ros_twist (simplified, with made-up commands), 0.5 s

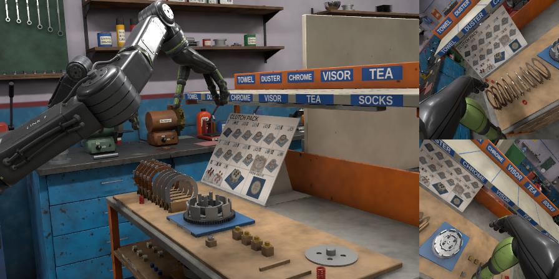R 567 -160 347, 0 -1 -100, 100 0 0, 96, tips 15 -12 123, 21 106 124, 4 106 125, -13 107 122, -28 104 102. L 487 250 260, 0 -1 -100, -100 0 0, 96, tips 15 12 123, 21 -106 124, 4 -106 125, -13 -107 122, -28 -104 102. Base. Camera 70 -1105 398, 48 87 -14, 87 -49 -5

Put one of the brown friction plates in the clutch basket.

right_twist: {linear: {x: 0.000, y: -0.006, z: -0.001}, angular: {x: 0.01, y: 0.00, z: 0.00}}
right_gripper: {position: 0.096}
right_thumb: {thumb_x: 0.000, thumb_y: 0.000, thumb_z: 0.000}
right_index: {index_x: 0.000, index_y: 0.000, index_z: 0.000}
right_middle: {middle_x: 0.000, middle_y: 0.000, middle_z: 0.000}
right_ring: {ring_x: 0.000, ring_y: 0.000, ring_z: 0.000}
right_little: {little_x: 0.000, little_y: 0.000, little_z: 0.000}
left_twist: {linear: {x: 0.000, y: -0.005, z: 0.001}, angular: {x: 0.01, y: 0.00, z: 0.00}}
left_gripper: {position: 0.096}
left_thumb: {thumb_x: 0.000, thumb_y: 0.000, thumb_z: 0.000}
left_index: {index_x: 0.000, index_y: 0.000, index_z: 0.000}
left_middle: {middle_x: 0.000, middle_y: 0.000, middle_z: 0.000}
left_ring: {ring_x: 0.000, ring_y: 0.000, ring_z: 0.000}
left_little: {little_x: 0.000, little_y: 0.000, little_z: 0.000}
cmd_vel: {linear: {x: 0.000, y: -0.002}, angular: {z: -0.002}}
